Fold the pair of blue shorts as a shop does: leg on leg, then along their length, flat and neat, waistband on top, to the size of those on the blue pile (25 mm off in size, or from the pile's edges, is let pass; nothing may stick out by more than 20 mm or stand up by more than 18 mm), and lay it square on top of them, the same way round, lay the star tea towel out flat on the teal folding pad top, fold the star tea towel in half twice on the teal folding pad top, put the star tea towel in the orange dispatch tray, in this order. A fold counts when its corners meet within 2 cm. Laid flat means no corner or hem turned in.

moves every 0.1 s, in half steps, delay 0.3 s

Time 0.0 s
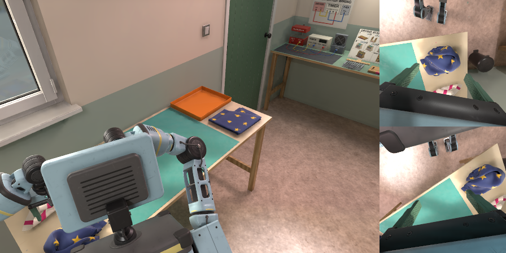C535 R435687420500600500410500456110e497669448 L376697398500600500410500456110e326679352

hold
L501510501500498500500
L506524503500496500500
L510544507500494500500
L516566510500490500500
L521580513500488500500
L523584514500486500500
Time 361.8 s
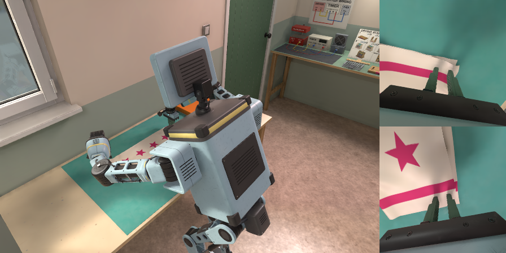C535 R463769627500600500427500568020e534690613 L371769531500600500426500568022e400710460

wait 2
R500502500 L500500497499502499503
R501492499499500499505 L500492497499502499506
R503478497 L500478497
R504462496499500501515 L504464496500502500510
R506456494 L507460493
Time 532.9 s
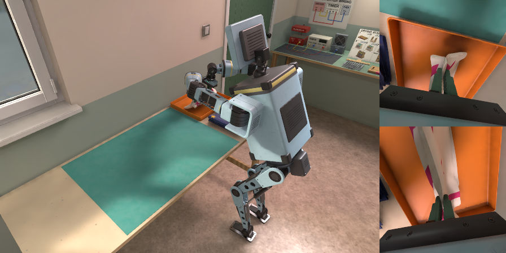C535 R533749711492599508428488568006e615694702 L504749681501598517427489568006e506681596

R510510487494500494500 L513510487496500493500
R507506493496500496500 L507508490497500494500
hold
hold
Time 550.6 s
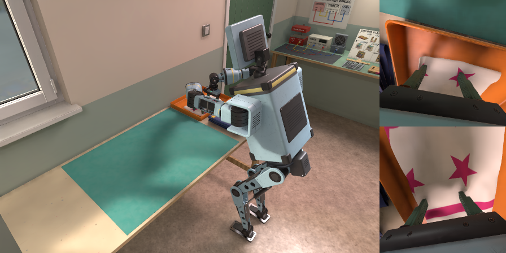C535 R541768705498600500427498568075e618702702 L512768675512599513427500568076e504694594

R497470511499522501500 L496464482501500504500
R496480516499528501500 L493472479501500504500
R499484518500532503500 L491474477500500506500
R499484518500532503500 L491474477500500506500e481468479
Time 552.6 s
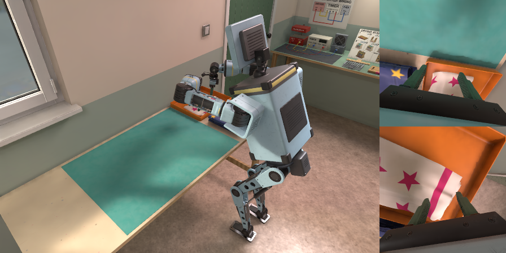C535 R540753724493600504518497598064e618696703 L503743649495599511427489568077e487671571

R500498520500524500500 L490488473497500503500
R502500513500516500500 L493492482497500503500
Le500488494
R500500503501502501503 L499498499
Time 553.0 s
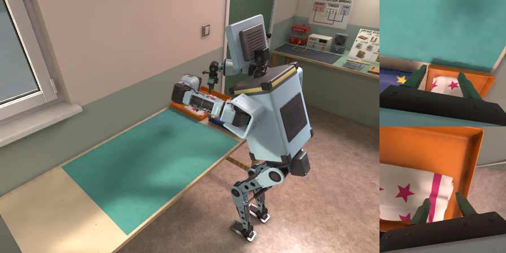C535 R539753729493600506541498591061e616696702 L500739642491599510428486568077e484668564

hold
R500498500500500500496 L500498500
R501502499499498499497
R501502499499494499500
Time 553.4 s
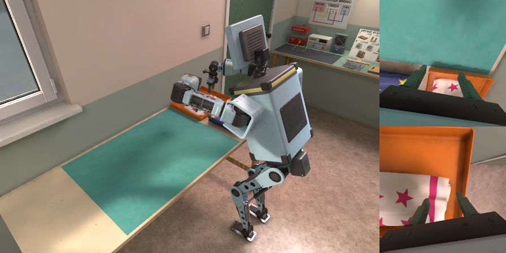C535 R539753731493600507547497588064e616696702 L499738640490599509428486568077e484666562

R504502499500488500500
R507502499499478499500
R511504500500470497505
R510504499500466497500
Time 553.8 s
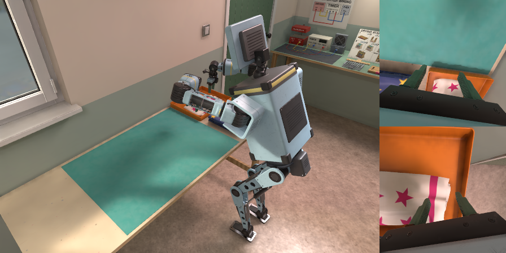C535 R539753731493600506546498589061e616696702 L499738640490599509428486568077e484666562

R510504499499466496500
R510504499497466497500
R511502497499466499504
R513502496500466497500
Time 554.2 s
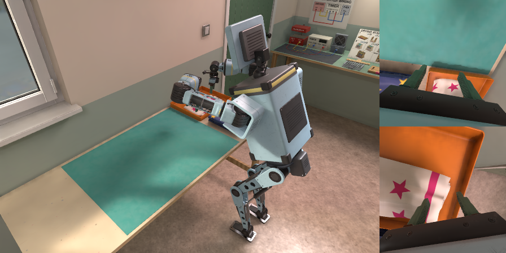C535 R541753731494600505527497596066e618696703 L499738640490599509428486568077e484666562

R513504498499466496500
R510506499499466496500
R510506499499466496504
R511508497497466497500
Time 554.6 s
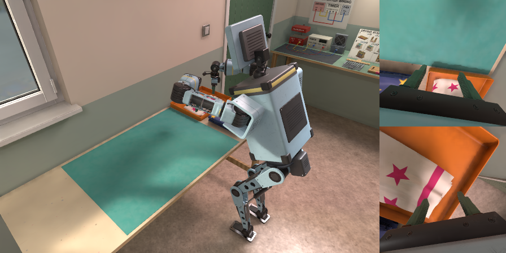C535 R544754730495600502502498600070e619696703 L499738640490599509428486568077e484666562

R511510497497466497500
R510512496500466497500
R508512494500466497503
R508510494499466496500
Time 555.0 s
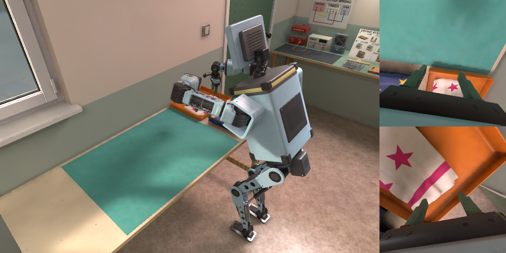C535 R546755730497600500476499597074e620696704 L499738640490599509428486568077e484666562

R510512496497468497500
R506522497499478499500
R504534499500488500500
R503532500
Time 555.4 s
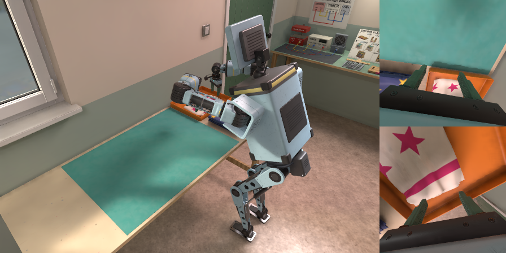C535 R548758729500600499452501588077e620697704 L499738640490599509428486568077e484666562

R501524501
R500512500
hold
hold
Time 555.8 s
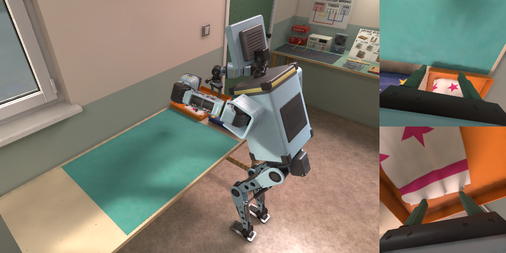C535 R549764728501600498442502582077e621700703 L499738640490599509428486568077e484666562

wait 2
R500496500
R499492501499498499500
R500486500
R499484499500498500504
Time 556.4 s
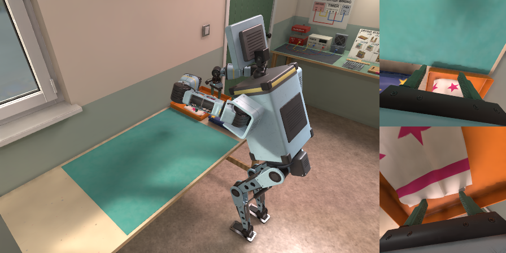C535 R549765728501600498443502582077e621701703 L499738640490599509428486568077e484666562

R497486497501502499500
R494488497500508497500
R491492494499518499500e491490497
R490494493500524500500
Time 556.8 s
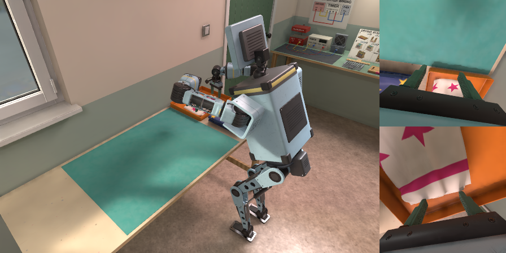C535 R549762728501600498442502581080e621699703 L499738640490599509428486568077e484666562

R494502494501520501500
R497510497500510500504
R500514500500504500500
R500516500
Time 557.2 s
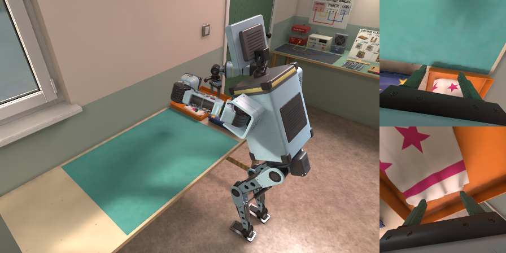C535 R547760727502600498451503587081e619698703 L499738640490599509428486568077e484665562

R500516500501500501497
R500516500
R500516500
R499518499
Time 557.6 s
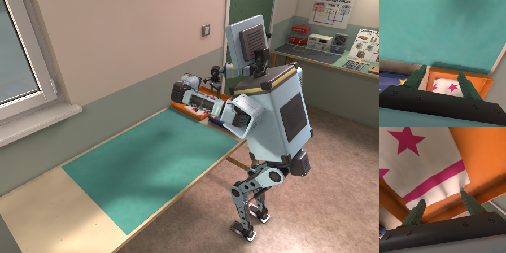C535 R547763727502600498456502590085e619699703 L499738640490599509428486568077e484666563

R499514499
R500508500
R500504500
hold
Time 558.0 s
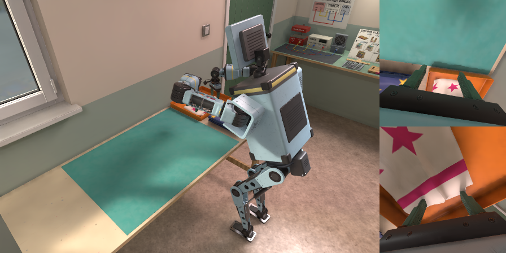C535 R547767727501600498456502590082e618701702 L499738640490599509428486568077e484666563

hold
hold
R500504500
hold
R500506500
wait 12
R501508501499498499504
R500508503
R499506501501496499504
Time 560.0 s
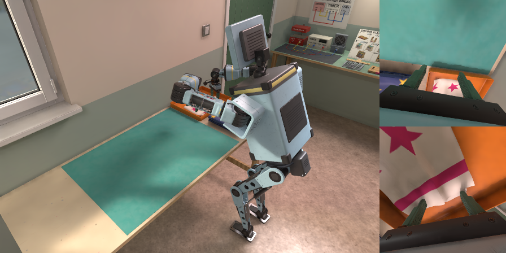C535 R547768727501600499456502590082e618701702 L499738640490599509428486568077e484666563

R497506503501496499500
R497508503500496500504
R497508503500496500500
R497506503499496499505
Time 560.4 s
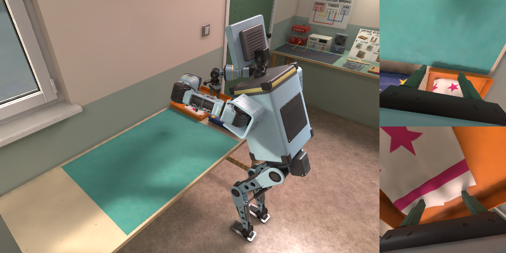C535 R546768727501600499454501589089e618701702 L499738640490599509428486568077e484666562

R497506506499496499500
R497508506500496500504
R497508503
R497506503501496499504
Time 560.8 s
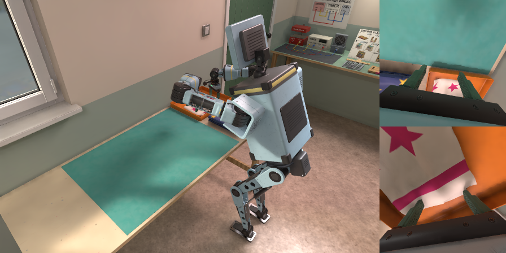C535 R546768728501600498452502588096e616701701 L499738640490599509428486568077e484666563

hold
R497506503
R500506503500498500500
hold
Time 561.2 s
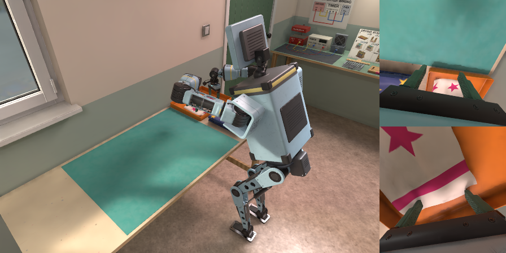C535 R545768729501600499449501586103e615701701 L499738640490599509428486568077e484666563

R501508501
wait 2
R499500501
R501496501500500500496
R503490503500502500500
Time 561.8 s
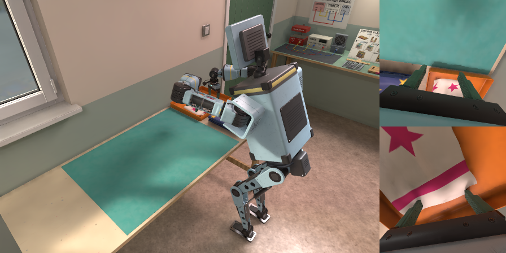C535 R545768729501600499449502586103e615701701 L499738640490599509428486568077e484666563

R504480501501504501493
R504472501501504501500
R506472500501506501495
R504478499501506501500
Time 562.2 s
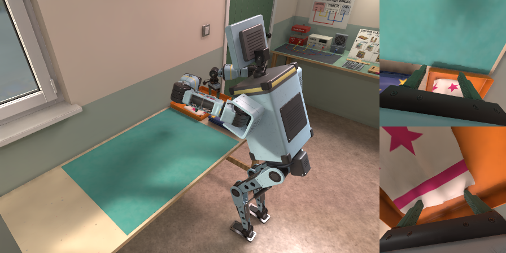C535 R545766729501600499450502586093e615701701 L499738640490599509428486568077e484666563

R501486499
R500494500500502500500
hold
hold
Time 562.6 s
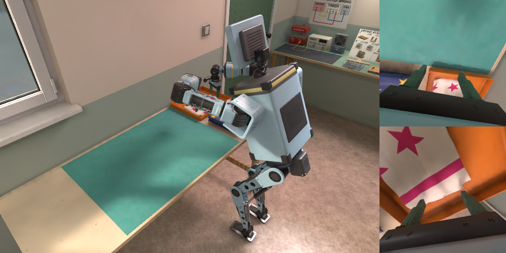C535 R546761729500600500453500588087e618698703 L499738640490599509428486568077e484666562

hold
hold
R500500497
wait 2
R500502500
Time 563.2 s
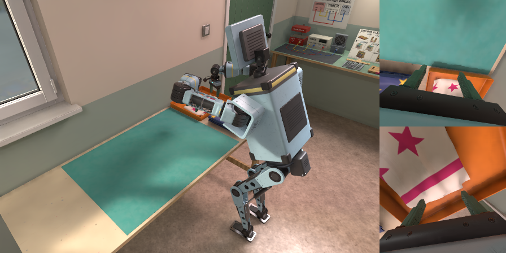C535 R546761729500600500453500589087e618698703 L499738640490599509428486568077e484666562

hold
hold
hold
hold
hold
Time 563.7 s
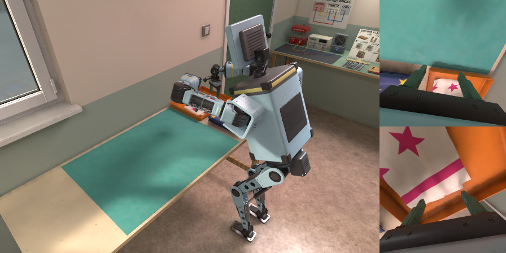C535 R546761729500600500453500588087e618698703 L499738640490599509428486568077e484666562

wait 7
R499500501500504500500
R499498501497512500505
R499496501496522501500
R501496501494530503500
R503496503494532503500
R503496503493532501500
R501496501493532501500
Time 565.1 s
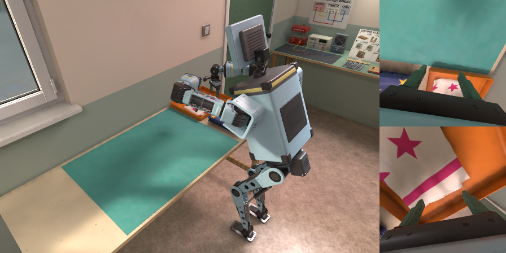C535 R546760729500600498461501592092e618698703 L499738640490599509428486568077e484666563

R500496503494532503504
R501496504494534503500
R501494504493534501500
R501494504493532501500
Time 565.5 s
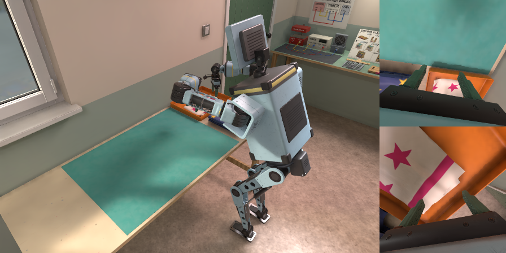C535 R546759729497600494484506599092e619698703 L499738640490599509428486568077e484666562

R501494504494532503500
R501496504494532503500
R500496503493532504500
R501496501492532503504
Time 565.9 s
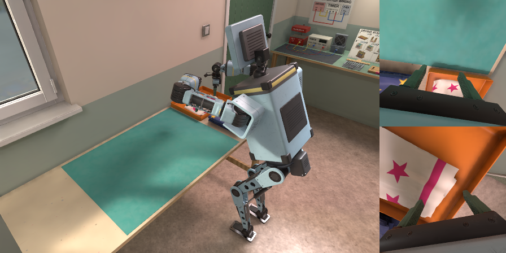C535 R546758730494599490509510599096e620698703 L499738640490599509428486568077e484666562

R501496501493534501503
R501496504493534501500
R501494504494532503500
R501494504494532503500
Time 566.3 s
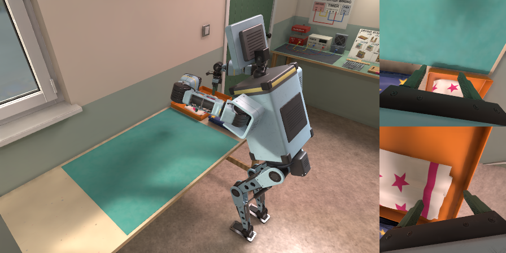C535 R547757731488599487532516593100e622699704 L499738640490599509428486568077e484666563

R500496503493532501500
R500500503490530499505
R501502501487530496503
R501502501484530496500
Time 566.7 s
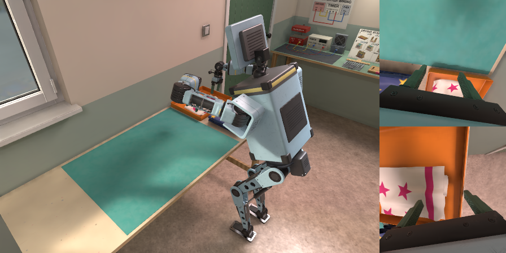C535 R547756732484598486554521582099e625699704 L499738640490599509428486568077e484666563

R500502503484530496500
R500502503486530497500
R500502503486530497500
R501502504486530494500
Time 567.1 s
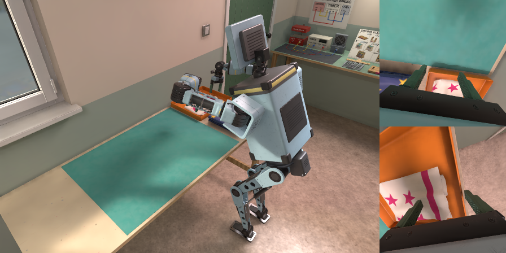C535 R547756732482597481571526565102e624700704 L499738640490599509428486568077e484666563

R500500503486528494503
R499500504484528496500
R499500504484530496504
R499502504484530496500
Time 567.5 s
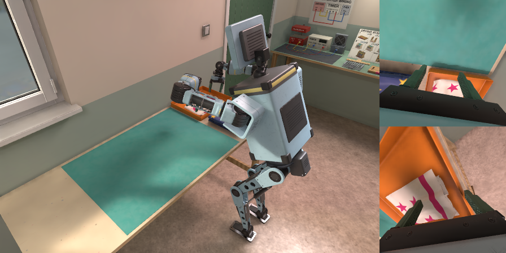C535 R547757733480595475585529544102e622700703 L499738640490599509428486568077e484666563

R499502504486530497500
R500502503487530496500
R500500503486530494500
R499500501484530496500
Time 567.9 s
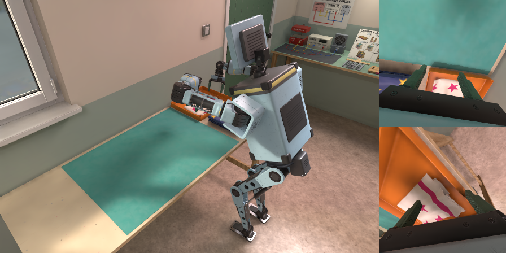C535 R547757734477592469593530521106e620701703 L499738640490599509428486568077e484666563

R496502501486530497500
R494502500486530497500
R491500497483530497500
R489500494483530497500
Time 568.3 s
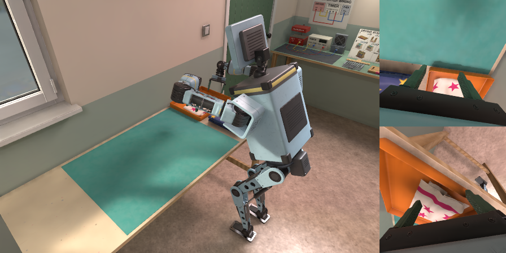C535 R548757735473590465596528497107e619701702 L499738640490599509428486568077e484666563

R490504496486530497503
R490506496487524499500
R493506493490516499500
R491506492494510500500
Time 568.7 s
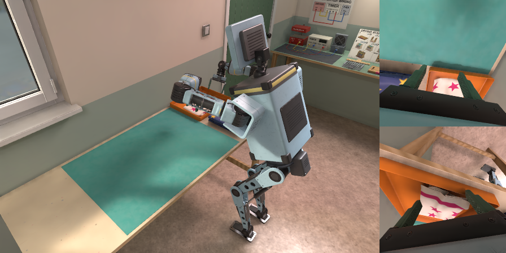C535 R548757736468587462594523473106e619702702 L499738640490599509428486568077e484666563

hold
hold
hold
hold
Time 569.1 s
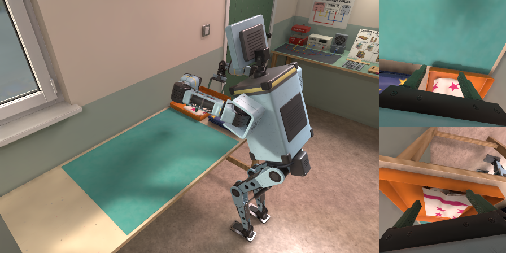C535 R547757737466586462590519461110e619702702 L499738640490599509428486568077e484666563

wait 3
R491502492
R491498492
R491492492
R491486492
R493484493
R493484493
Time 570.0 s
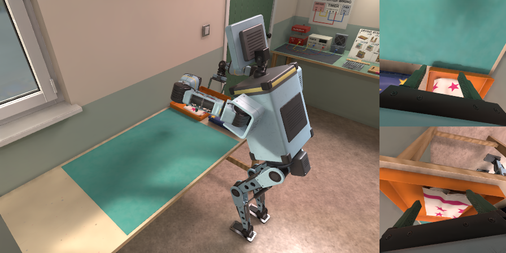C535 R547756736465586461590519461110e620702702 L499738640490599509428486568077e484666563

R493488493
R494492494
R497496497
hold
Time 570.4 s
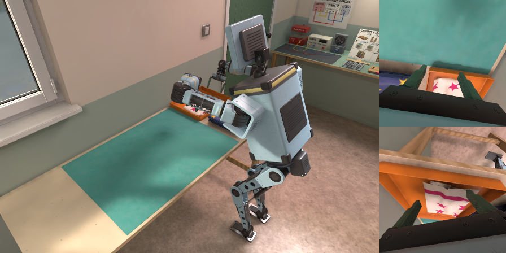C535 R545753734464585461590519460110e621701703 L499738640490599509428486568077e484666562

hold
hold
hold
hold
hold
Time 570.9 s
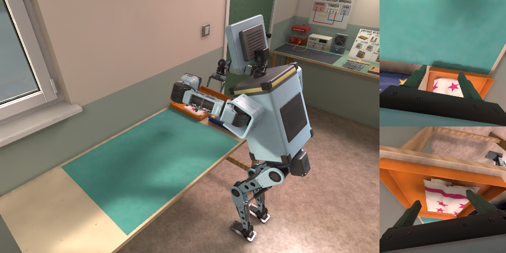C535 R545752734464585461589519460110e621701703 L499738640490599509428486568077e484666562

hold
R500500500503494500500
R499502501507490501493
R497502500510482501500
R497504500513476501493
R496504501516472501495
R497506503516472501493
